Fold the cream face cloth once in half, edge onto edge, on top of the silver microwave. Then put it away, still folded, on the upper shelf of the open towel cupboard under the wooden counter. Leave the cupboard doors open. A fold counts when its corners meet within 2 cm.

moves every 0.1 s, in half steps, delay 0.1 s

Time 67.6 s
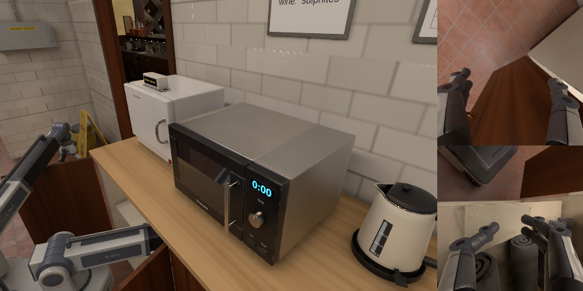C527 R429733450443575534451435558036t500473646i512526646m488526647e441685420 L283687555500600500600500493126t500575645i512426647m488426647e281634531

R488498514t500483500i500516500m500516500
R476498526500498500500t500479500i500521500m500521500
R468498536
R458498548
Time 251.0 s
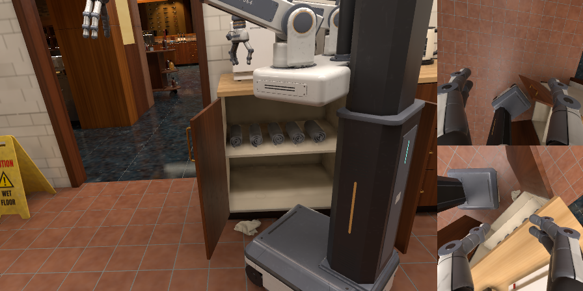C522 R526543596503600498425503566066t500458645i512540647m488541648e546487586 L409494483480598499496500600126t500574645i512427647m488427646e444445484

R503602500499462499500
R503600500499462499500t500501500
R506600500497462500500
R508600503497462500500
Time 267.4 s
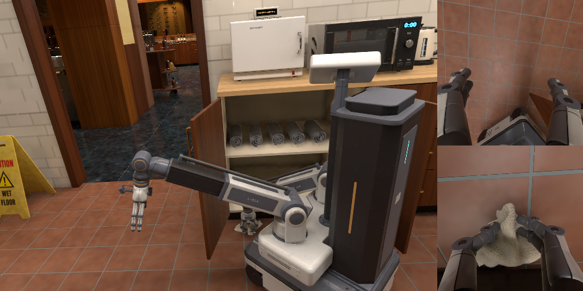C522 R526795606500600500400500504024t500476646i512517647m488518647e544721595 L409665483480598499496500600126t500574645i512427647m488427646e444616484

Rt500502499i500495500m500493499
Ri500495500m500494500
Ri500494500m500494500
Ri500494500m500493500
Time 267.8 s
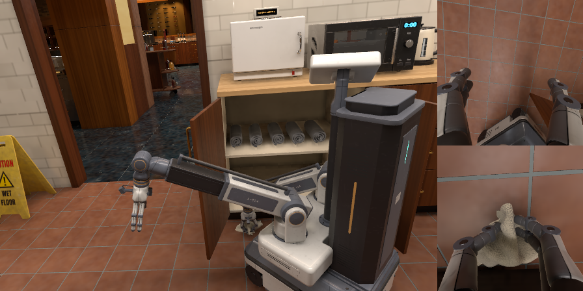C522 R526796606500600500400500504019t500478646i512513647m488514647e544721595 L409665483480598499496500600126t500574645i512427647m488427646e444616484

Rt500501500i500494499m500492499
Ri500493499m500492499
Rt500501500i500493499m500491498
Rm500496498
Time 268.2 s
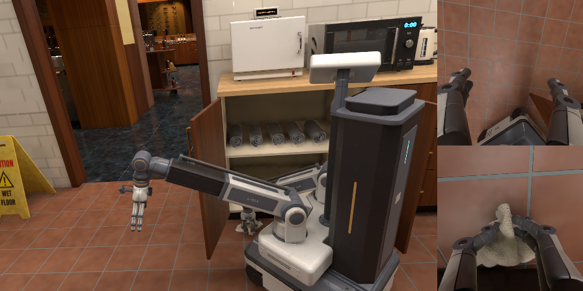C522 R526795606500600500400500504015t500477646i512508647m488510648e544721595 L409665483480598499496500600126t500574645i512427647m488427646e444616484

Ri500493499
Rt500507498i500494497m500492497
Rt500516495i500488494m500485494
Rt500524490i500483490m500479490
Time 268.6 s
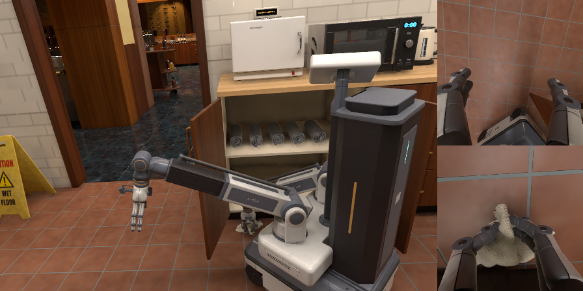C522 R526795606500600500400500504011t500477646i512504647m488507647e544721595 L409665483480598499496500600126t500574645i512427647m488427646e444616484

Rt500525489i500483490m500479489
Rm500481490
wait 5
R501496499
R501492499
R500484497
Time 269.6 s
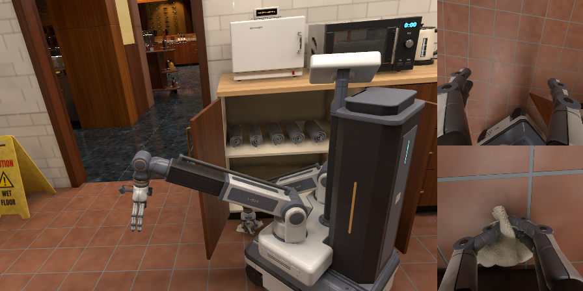C522 R526795606500600500400500504007t500480645i512503646m488505647e544721595 L409665483480598499496500600126t500574645i512427647m488427646e444616484

R502476496
R502466493
R503460489
R503456483
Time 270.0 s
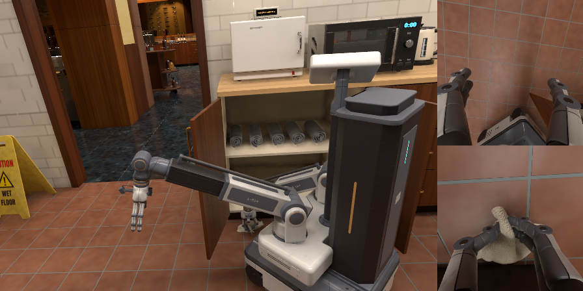C522 R526790605500600500400500504007t500480645i512503646m488505647e545716594 L409665483480598499496500600126t500574645i512427647m488427646e444616484

R505454479500500497500
R506452475499500496500
R508452470
R506454472497500497500i500484492
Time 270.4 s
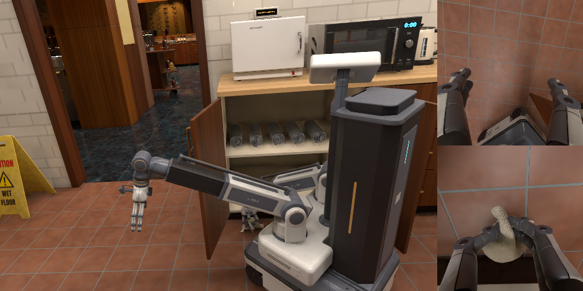C522 R527781600502600500400502504007t500480645i512503646m488505646e546707589 L409665483480598499496500600126t500574645i512427647m488427646e444616484

R505460476
R503470483
R503480489
hold
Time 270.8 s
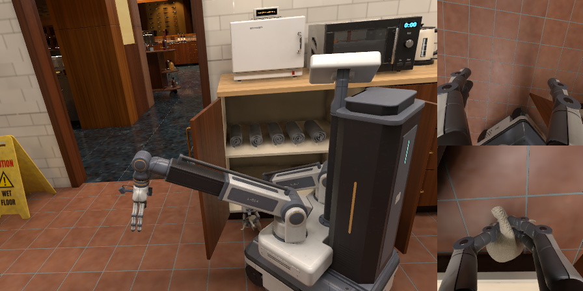C522 R528773596503600499400503504007t500480645i512503646m488505646e547702586 L409665483480598499496500600126t500574645i512427647m488427646e444616484

hold
R500498500
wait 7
R500494500 L500492500
R500486500e497488500 L500486500e499488501
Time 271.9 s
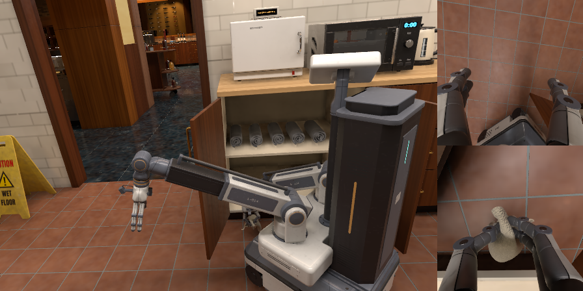C522 R528773595503600499400503504007t500480645i512503646m488505646e547702586 L409665483480598499496500600126t500574645i512427647m488427646e444616484

R500478500e497480500 L503478500e500480500
R500472500e497474500 L503472500e500474500
R500468500e497470500 L500466500e499468499
R500462500e497464500 L500460500e497464500
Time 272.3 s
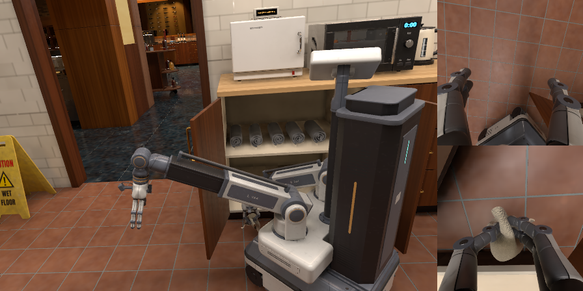C522 R528768595503600499400503504007t500480645i512503646m488505646e547696586 L409661483480598499496500600126t500574645i512427647m488427646e444610484

R500454500e499458499 L501454499e500456500
R500448500e499452499 L503448500e500452500
R501444499e499448499 L501442501e499446499
R501448499500500497500e499452499 L501446501e499450501
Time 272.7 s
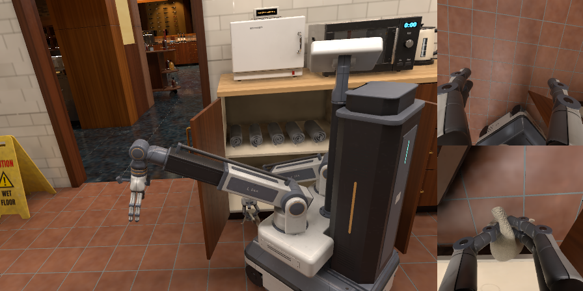C522 R528758595502600499400503504007t500480645i512503646m488505646e548686586 L409651483480598499496500600126t500574645i512427647m488427646e444600484

R500448500e497452500 L500448500e500452500
R501452501e500454500 L501452499e500454500
R501454501e503456500 L501454499e500456500
R500452500e503454500 L501452499e500454500
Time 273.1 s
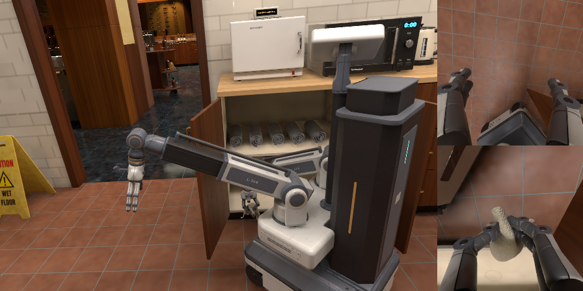C522 R528748595504600499400504504007t500480645i512503646m488505646e547676586 L409641483480598499496500600126t500574645i512427647m488427646e444590484

R500452500e501454499 L500450500e500454500
R500452500e501454499 L501450501e500454500
R500452500e503454500 L501452501e500454500
R500450500e503452500 L501450501e500454500
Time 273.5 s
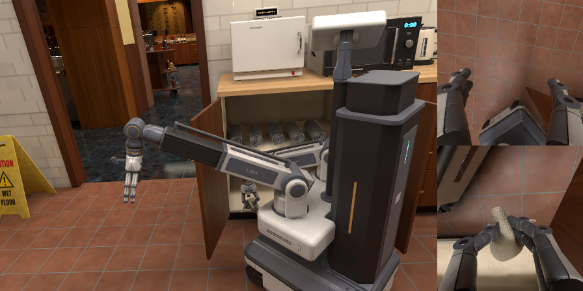C522 R528738595504600499400504504007t500480645i512503646m488505646e547667586 L409631483480598499496500600126t500574645i512427647m488427646e444580484

R501450499e503452500 L501450499e500452500
R501450499e503452500 L501448499e500452500
R500450500e503452500 L501448499e500452500
R500454500e501454501 L501452501e500454500
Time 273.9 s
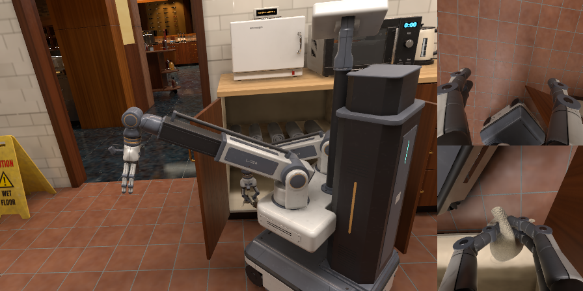C522 R528728595504600499400504504007t500480645i512503646m488505646e547656586 L409621483480598499496500600126t500574645i512427647m488427646e444570484

R501452501e503454500 L501452501e500454500
R501450501e503452500 L501450501e500454500
R500448500e503452500 L501448499e500452500
R500450500e501452499 L501448499e500452500
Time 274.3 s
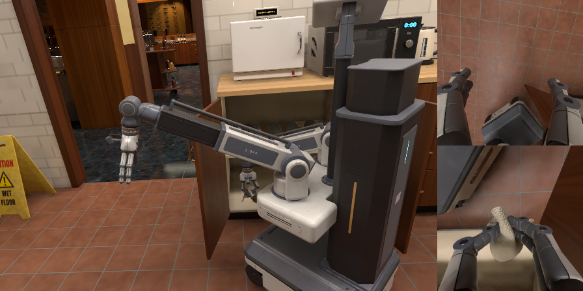C522 R528718595504600499400504504007t500480645i512503646m488505646e547646586 L409611483480598499496500600126t500574645i512427647m488427646e444560484

R500450500e501452499 L501448499e500452500
R500454500e503454500 L501452501e500456500
R501450499e503452500 L501450501e500454500
R501450499e503452500 L501450501e500452500
